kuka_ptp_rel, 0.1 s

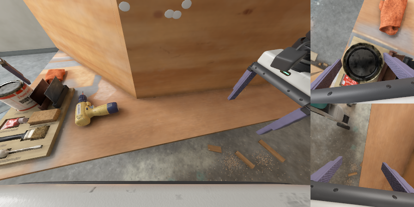R joints 103 69 -78 127 -72 107 -41, 331 -290 1093, 1 -3 -100, 98 21 0, 121. L joints 95 66 -86 44 80 -85 19, 507 691 1031, 18 16 -97, 67 -74 0, 128. Torso joints 404. Base. Head 0 51. Camera 146 0 1367, 62 0 -78, 0 -100 0

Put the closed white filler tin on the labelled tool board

R: PTP_REL {A1 0.29, A2 -0.15, A3 0.19, A4 -0.19, A5 0.35, A6 0.32, A7 0.08}
L: PTP_REL {A1 4.21, A2 -0.76, A3 -1.96, A4 -1.00, A5 -0.16, A6 -2.46, A7 -0.64}
SET_torso({t1 -2.5})
